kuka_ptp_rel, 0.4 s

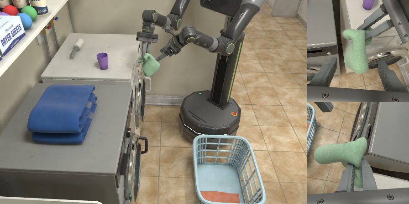R joints 46 -6 75 9 -91 131, 687 -43 1015, 41 27 -87, 86 -44 27, 12. L joints 41 3 82 41 -91 -36, 655 44 1042, 30 -65 -70, -86 -50 9, 71. Torso joints 804. Camera 1517 951 1751, -51 -57 -64, -74 67 0

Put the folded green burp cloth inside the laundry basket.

R: GRIP(6.8)
L: PTP_REL {A1 -0.09, A2 -0.63, A3 -0.59, A4 -0.63, A5 0.56, A6 -0.39}
